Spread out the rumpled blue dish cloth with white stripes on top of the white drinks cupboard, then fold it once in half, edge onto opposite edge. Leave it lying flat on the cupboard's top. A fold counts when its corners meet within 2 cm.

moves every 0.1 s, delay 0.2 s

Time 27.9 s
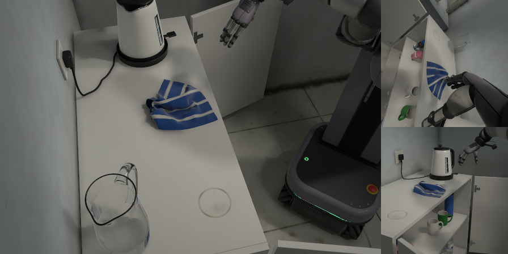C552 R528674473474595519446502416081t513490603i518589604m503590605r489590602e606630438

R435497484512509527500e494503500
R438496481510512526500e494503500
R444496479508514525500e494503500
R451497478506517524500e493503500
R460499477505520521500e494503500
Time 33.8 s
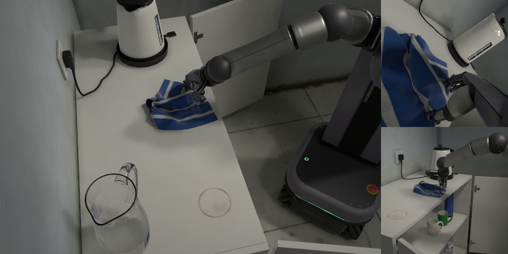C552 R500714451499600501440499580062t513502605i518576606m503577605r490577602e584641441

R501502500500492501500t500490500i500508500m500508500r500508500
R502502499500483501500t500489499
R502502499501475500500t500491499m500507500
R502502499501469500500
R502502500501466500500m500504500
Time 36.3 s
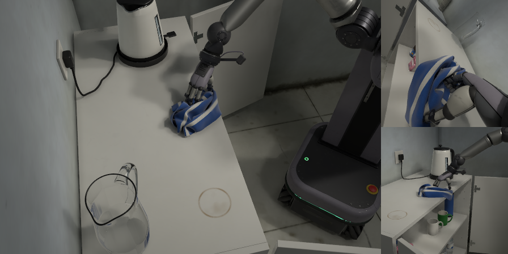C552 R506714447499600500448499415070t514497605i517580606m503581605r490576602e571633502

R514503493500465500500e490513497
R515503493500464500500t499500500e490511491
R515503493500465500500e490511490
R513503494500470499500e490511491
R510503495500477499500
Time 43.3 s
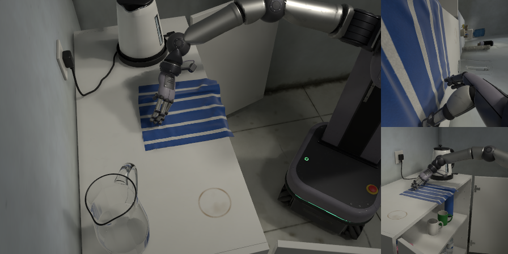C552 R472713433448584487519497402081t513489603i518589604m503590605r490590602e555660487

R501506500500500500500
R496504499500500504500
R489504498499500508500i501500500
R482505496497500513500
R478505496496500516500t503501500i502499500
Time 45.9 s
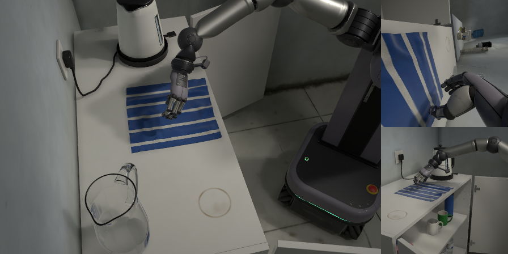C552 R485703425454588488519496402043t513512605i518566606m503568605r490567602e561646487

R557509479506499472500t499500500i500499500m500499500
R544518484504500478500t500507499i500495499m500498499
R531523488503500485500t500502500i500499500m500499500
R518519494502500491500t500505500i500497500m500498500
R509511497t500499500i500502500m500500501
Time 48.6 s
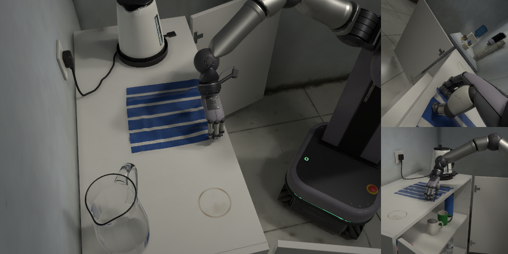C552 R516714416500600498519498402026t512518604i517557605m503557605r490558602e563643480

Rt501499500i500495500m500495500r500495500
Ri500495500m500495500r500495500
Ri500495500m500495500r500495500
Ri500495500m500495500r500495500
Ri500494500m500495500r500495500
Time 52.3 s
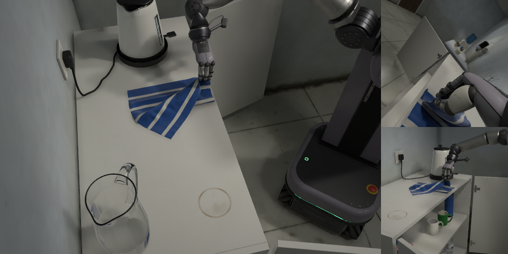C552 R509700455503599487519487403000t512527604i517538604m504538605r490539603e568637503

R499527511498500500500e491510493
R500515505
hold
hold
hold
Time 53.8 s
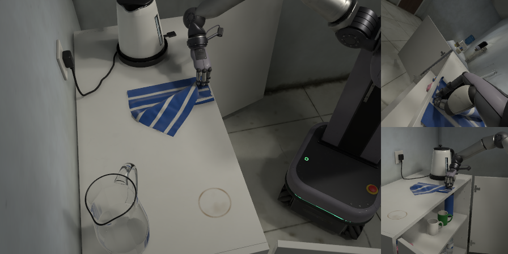C552 R508713462503599483519483403000t512527604i517538604m504538605r490539603e565642501

R501494499505501501500t501490501i501520502m500521502r499521500e503491485
R502491498506500501500t500487501i500522500m500522501r500521500
R502488499508500501500t500490501i500514499m500514500r501512499
R502481498509502502500t500496500i500507499m500506499r501505499
R500475496509505502500i500502500
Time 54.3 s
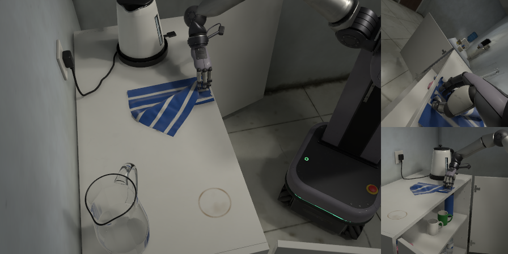C552 R508711462502599489519488402028t513518604i518559606m503559606r489561603e566639497

R495472488507511501500
R490473481505518500500
R487480477503526500500
R487487476501533500500
R487494476499537500500e513487477
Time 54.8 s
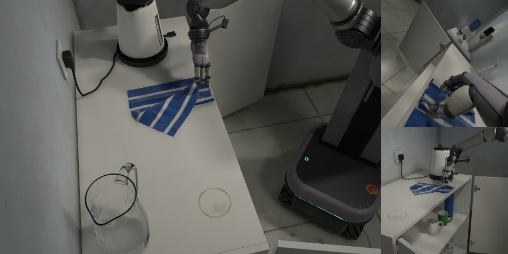C552 R506702458500600499505499400034t513516604i518563605m503562605r489563602e570632490

R486497476498538500500e512489474
R485499475498538500500
R484499474499539500500
R484499473499539500500
R485499473499539500500
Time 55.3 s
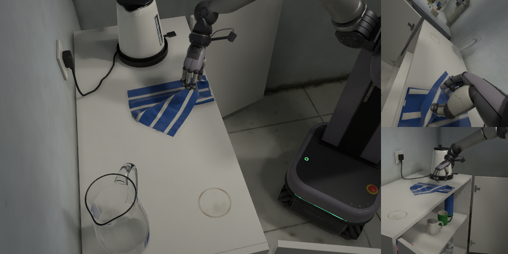C552 R500700448500600498456499410034t513516604i518563605m503562605r489563602e575627481

R485499473498539500500
R485500473498539500500
R484499473498539500500
R484499473499538500500
R484499472499538500500
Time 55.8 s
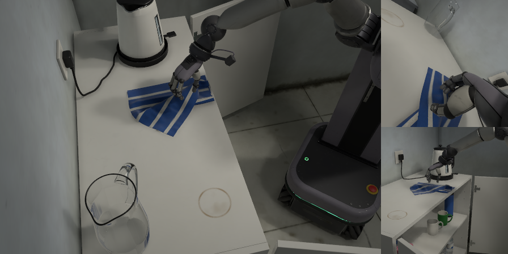C552 R494700438500600497415498447034t513516604i518563605m503562605r489563602e580628463

R485500472498539501500
R488500475498539501500
R490502478498538501500
R488509476499536501500
R484519473499532501500
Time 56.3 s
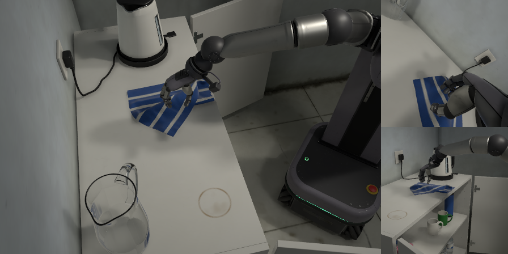C552 R487700427498600496400498498034t513516604i518563605m503562605r489563602e585643440

R485528474500527501500
R488531480500521501500
R494523489500513502500
hold
R500503498499502501500
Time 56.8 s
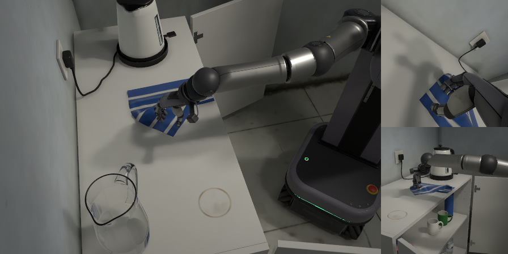C552 R482709417496600497407498537034t513516604i518563605m503562605r489563602e578664435

R501499499
hold
hold
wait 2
R502498501
hold
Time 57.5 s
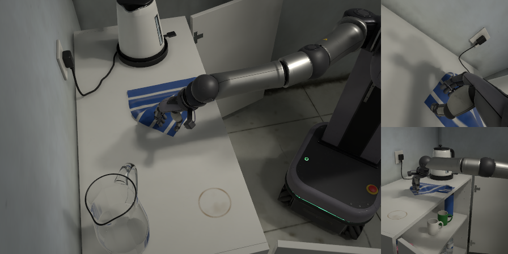C552 R481711417495600496409497540034t513516604i518563605m503562605r489563602e577667435

hold
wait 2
R501502500499501501500
R501509499498503502500
R501514498497504503500
R501515498497504503500
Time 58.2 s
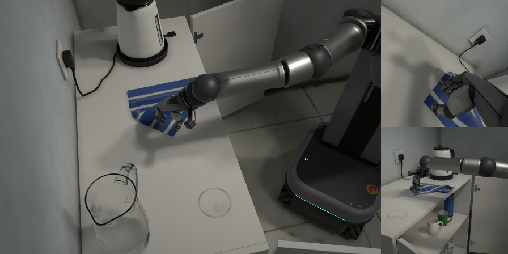C552 R481711417494600496409497541034t513516604i518563605m503562605r489563602e577667435

R501511499498503502500
R502509500499502501500
R501508500
R500506500
R500505500
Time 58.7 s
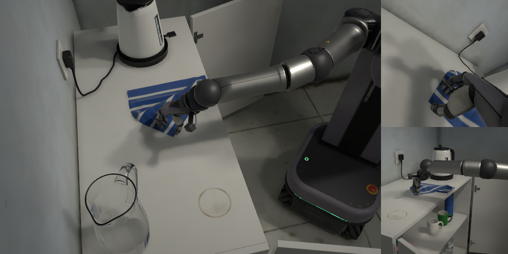C552 R482714416491599493411495545033t513517604i518563605m503563605r489563602e578669434

Rt500498501
hold
Rt500498501
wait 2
Rt500504500i500495500m500495500r500495500
hold
Ri500494500m500495500r500495500
Rt500505500i500494500m500495500r500495500
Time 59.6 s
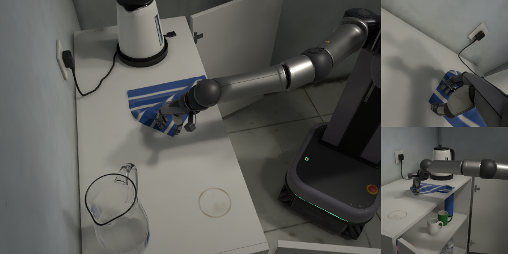C552 R482714416491599492411496545032t513517604i517562605m503562605r489562602e578669434

Ri500494500m500495500r500495500
Rt500505500i500494500m500495500r500495500
Rt500506500i500494500m500495500r500495500
Rt500507500i500494500m500495500r500495500
Rt500508500i500494500m500495500r500495500
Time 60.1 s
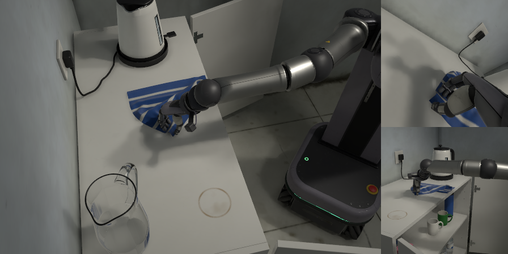C552 R482714416491599492411496545021t512519605i517552606m503553605r489554602e578669434

Rt500509499i500494500m500495500r500495500
Rt501511499i500494499m500495500r500495500
Rt501511499i500493498m500494500r500494500
R499506501t501509499m500495500r500494500
Rt500509499m500495500r500494500
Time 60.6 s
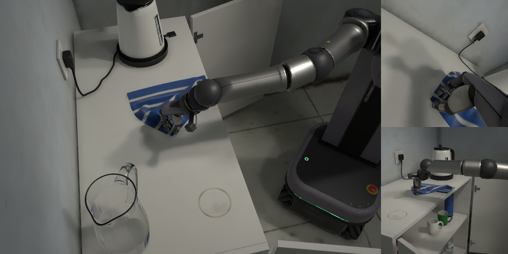C552 R482714416491599492411496545009t512523605i518544606m503546605r489546602e578668434

Rt500509499m500496500
Rt500510499i500497499
Rt500510497i500498499m500498499
Rt501517494i499493497m500496498
Rt502523491i498489495m501494497
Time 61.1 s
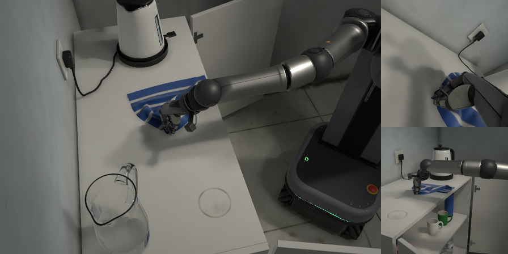C552 R482714416491599493411495545000t513528606i518542605m503540606r489539603e578669434

Rt502524491
Ri499489495m501494497
hold
hold
hold
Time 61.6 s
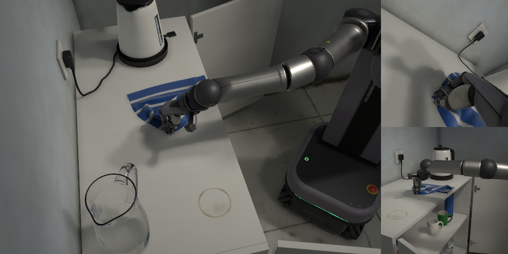C552 R482714416491599493411495545000t513529606i518542605m504539605r489539603e578669434

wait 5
R499499500500500500500
R497493502499503502500
R494484505499505504500
R491471509498508508500
R488461512496511510500t501520492i496491496
R486462514494513513500t500515495i497494497m499496498
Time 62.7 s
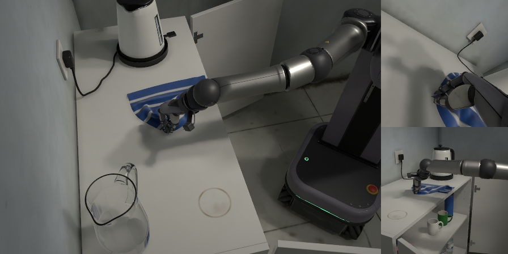C552 R480713417489599492412494547000t514530606i520541605m504540606r489539603e578668434

R485468515492513515500t500513496i498494498
R484476516490513516500
R483479518490513516500
R482485520489513516500
R481491523490514516500
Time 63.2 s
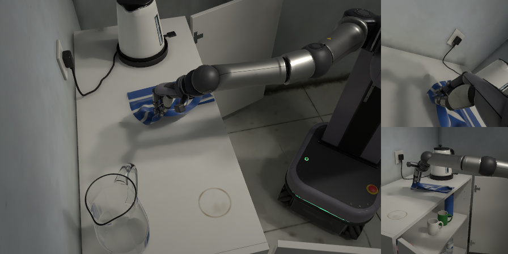C552 R474700422471595487423485562000t513530606i519542606m503540606r489539603e578665434

R480500526490514516500
R479507528490514516500
R479514530489514516500
R479518531490514516500
R479523531491514513500
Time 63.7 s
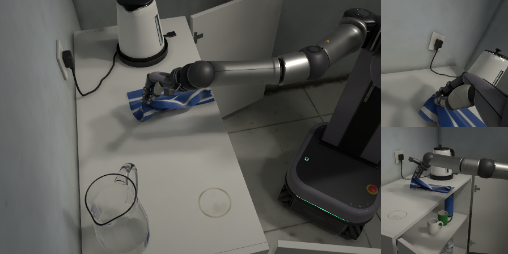C552 R465697430448584481440481578000t512530606i519542605m503540606r489539603e576669435

R480527530492513509500
R482527526493511505500
R486524520494508502500
R492515512
R497507506498502500500
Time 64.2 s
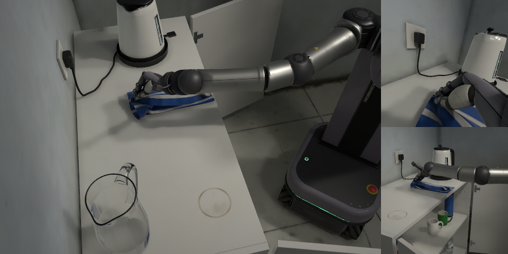C552 R455706442432572483459483590000t512530606i519542605m503540606r489539603e569679442

hold
hold
R502499500
hold
hold
hold
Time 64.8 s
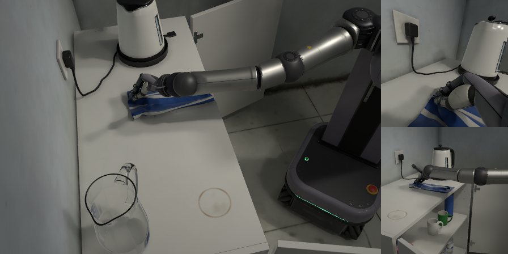C552 R453710445432571483463486592000t512530606i519542605m503540606r489539603e566682447

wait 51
R501497503
R501496505t501506499i499501500m500503501r499507502
R501494507t500484501i501523503m499525504r497526504
R501492507t501464499i502542501m499544501r497544501
R502488507t501461498i500539500m501543498r499541498
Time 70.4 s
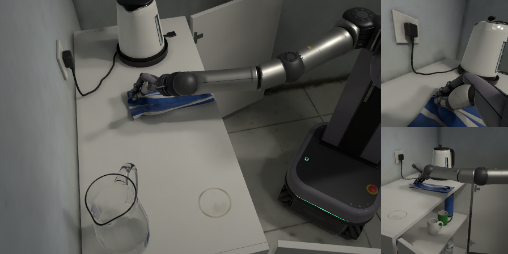C552 R453710446432571483463486592000t512530606i519542605m503540606r489540603e566681446

R503485506i498524497r502525496
R506480505t500488497i498514496r503512497
R508477503501500499500e506490491
R510478500504496494500
R513482498509492488500
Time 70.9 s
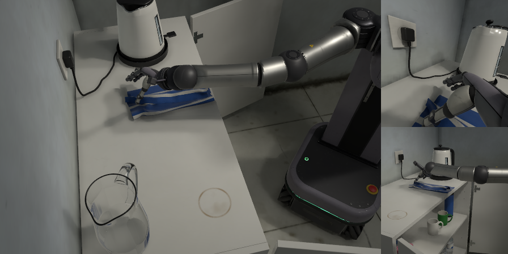C552 R453706448432571483463486592081t513491604i518584606m503589606r488588603e567678444

R517485495513487482500
R522486493516484479500
R523489493517480478500
R523492492517476480500
R520495493515472483500
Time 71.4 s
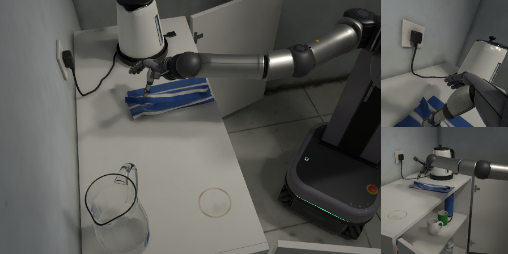C552 R459699448446583486450482585081t512489603i518589604m503589606r489590603e570671441

R518498493512468486500
R517499492511467488500
R519500492510466489500
R520501491510466489500
R520501491510465489500e504468516
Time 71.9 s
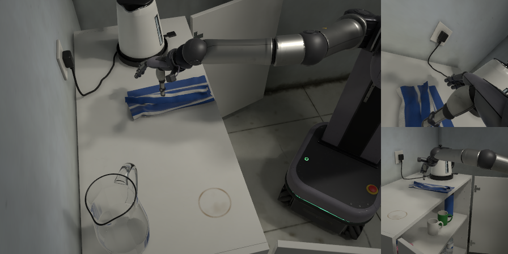C552 R467698445472595489418483555081t512489603i518589604m503589606r489590603e575658440

R519501491510465489500e499473520
R518502491510465489500e496478522
R519508491509466490500e496480523
R521514491508468493500e497481522
R519522493505474496500
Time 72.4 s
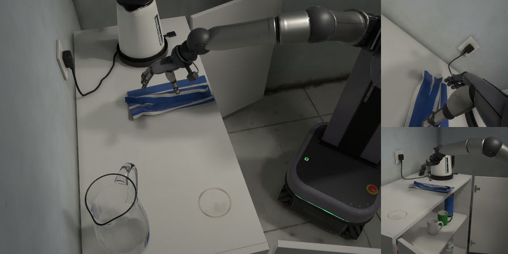C552 R475699441492599494401492508081t512489603i518589604m503589606r489590603e576645447

R516526494503480499500
R511521496501487500500
hold
hold
hold
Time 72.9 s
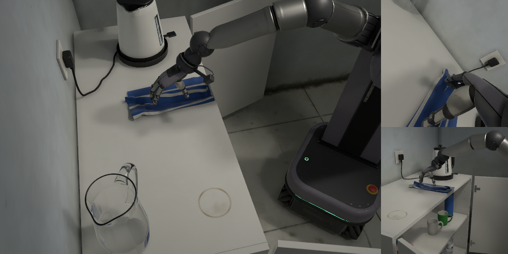C552 R482707439498600500404499473081t512489603i518589604m503589606r489590603e575639454

hold
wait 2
R501504500500499500500
R501509499499497501500
R501514499499496501500
R501515498499495501500
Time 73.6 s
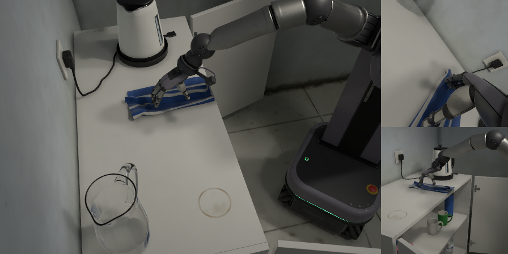C552 R483709438498600500405498470081t512489603i518589604m503589606r489590603e574639455

R501513498500496500500
R501510499500497500500
R501505499500501500500
R502502500500507500500
R502503500500517499500
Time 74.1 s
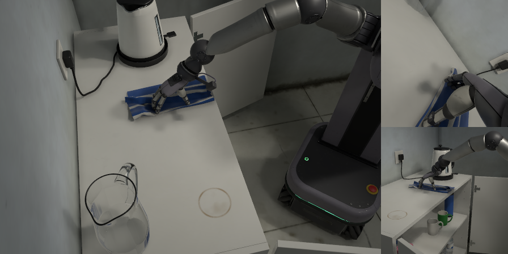C552 R483714438498600499406498465081t512489603i518589604m503590606r489590603e572640458

R502502500500526499500
R502502499500532500500
R503502498500535500500t502501500
R504502498500536500500m500498500
R506502498500536500500t502501501
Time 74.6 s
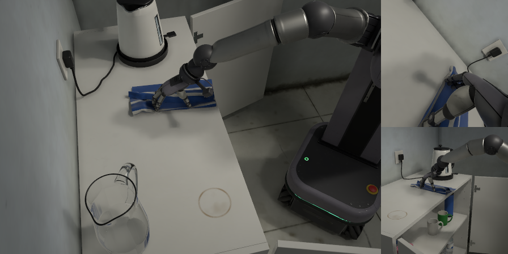C552 R483715438498600499400498493081t512489603i518589604m504591605r489590603e576644448

R510502499500536500500
R514502500500536500500m499497501
R517502500500536500500t502502501
R519502500500536500500
R522502501500536500500e506525487
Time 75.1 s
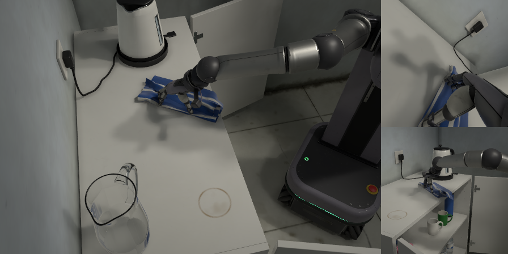C552 R486715438498600500409498541081t512489603i518589604m504591605r489590603e582657434

R525502502501537500500e507524489
R530502503501537500500m499497501
R536502504501536499500
R543503506500533499500t499500499
R548503508500530499500t498499499
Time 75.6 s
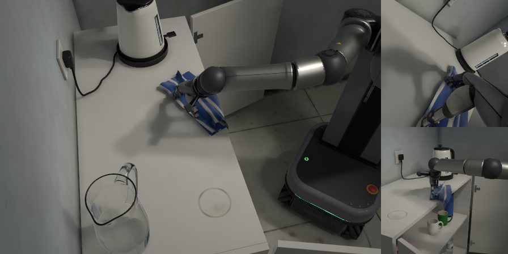C552 R495714439498600501440498580081t515491604i518589604m503589605r489590603e586666429

R547503508500524500500
R540503507500517500500
R527502505500510499500t499500500
Rt499501500
Rt499502500
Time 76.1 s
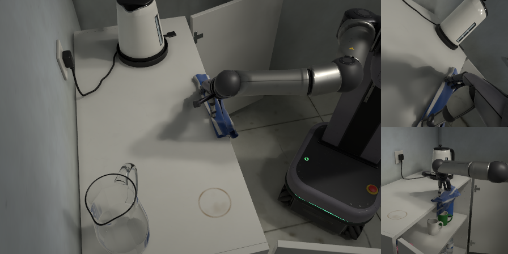C552 R511715442498600502470498595081t513489603i518589604m503590605r489590603e595667423

hold
R502502500499501500500t500503500
Rt500503501
Rt500504501
hold
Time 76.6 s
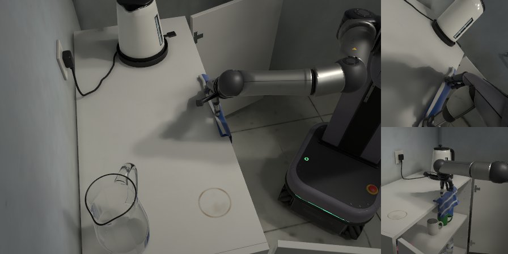C552 R514715443499600502473498596081t513491603i518589604m503590605r489590603e597667423

Rt500505501
Rt501503501
hold
Rt501501500
hold
